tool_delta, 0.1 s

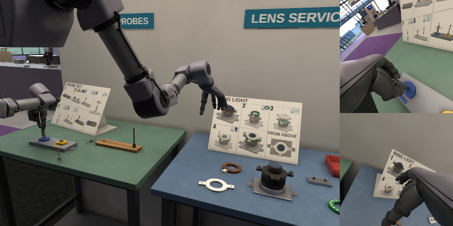R 189 279 1034, 0 100 7, 71 -5 70, 96, tips 15 -12 123, 26 105 124, 5 106 125, -16 106 122, -40 102 103. L -664 417 1156, 1 100 0, 67 -1 -74, 23, tips 15 -28 124, 22 -65 126, 5 -65 126, -11 -40 66, -27 -37 59. Base. Camera 1399, 1 28 96, 100 -2 0

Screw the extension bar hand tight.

R500500500500500500500t500500500 L500500500501500457491t500496501i499506500m500506500r500500500l500500500 B500500500
